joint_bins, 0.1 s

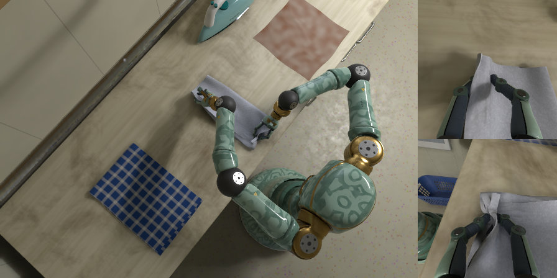R joints 88 60 -84 125 115 -41 42, 346 -30 12, 0 83 -56, 99 9 13, 0, tips 0 -1 95, 0 9 98. L joints 114 6 -115 66 69 -55 163, 612 -11 33, 72 0 -69, -1 -100 0, 0, tips 0 8 96, 0 -4 98. Torso joints 271. Camera 324 270 1110, 14 -17 -98, -77 -63 0

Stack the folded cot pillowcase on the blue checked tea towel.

132 128 128 129 128 128 140 0 128 125 133 128 129 135 128 128 128 128 128 128 128 0 128 128 128 128 128 128 128
